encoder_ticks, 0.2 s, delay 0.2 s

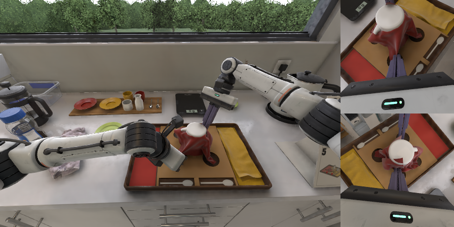R joints 83 25 -76 49 103 -101 -105, 545 -168 67, -29 33 -90, 75 67 0, 2. L joints 69 23 -81 116 51 -76 44, 437 -51 34, 36 -38 -85, -72 -69 0, 2. Torso joints 342. Base. Head -3 39. Camera 155 -4 473, 78 -4 -63, -5 -100 0
2989,2328,1178,2606,3221,896,850,2,2831,2309,1128,3365,2625,1184,2554,2,342,0,0,2048,2013,2491

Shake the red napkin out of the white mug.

2979,2325,1175,2597,3212,906,839,0,2829,2313,1128,3367,2626,1184,2553,0,342,0,0,2048,2013,2492
